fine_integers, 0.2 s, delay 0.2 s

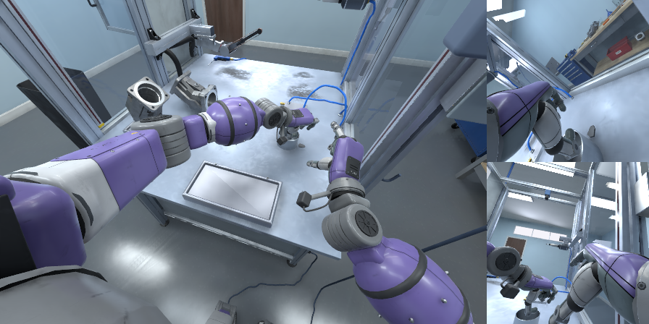R 458 -56 195, 78 34 -52, 61 -25 75, 68, tips 15 -10 124, 16 103 125, 6 43 75, -10 40 66. L 636 -7 74, 39 -14 -91, -57 74 -36, 23, tips 16 -21 107, 17 -73 108, 6 -43 74, -10 -40 66. Camera 74 25 531, 60 21 -77, 33 -94 0
45822,-5557,19500,18357,16893,13252,6778,1518,-965,12371,1563,10294,12460,618,4332,7452,-1013,4021,6606,63634,-730,7386,-9539,26158,-3842,2285,1631,-2051,10657,1661,-7330,10770,622,-4343,7410,-970,-4043,6581

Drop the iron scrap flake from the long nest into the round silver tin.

45815,-5554,19513,18353,16892,13252,5289,1518,206,12455,1555,9141,12538,621,4330,7441,-1006,4012,6677,64352,3703,11396,-10340,25497,-2892,2274,1665,-2021,10634,1647,-7384,10745,623,-4325,7387,-968,-4043,6592
